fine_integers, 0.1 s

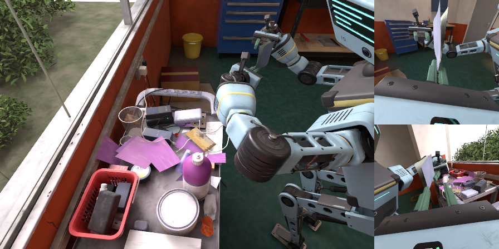R 567 9 1041, -38 92 2, 93 38 3, 34. L 492 146 1018, 11 -98 -13, -98 -9 -16, 2. Camera 135 859 1458, 51 -48 -71, -68 -73 0
56731,899,104090,-8855,-13651,-9498,3409,49236,14586,101825,13130,-13833,13317,202

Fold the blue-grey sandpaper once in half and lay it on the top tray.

56709,899,104117,-8862,-13664,-9497,3409,48074,15872,100810,12166,-15400,12342,0
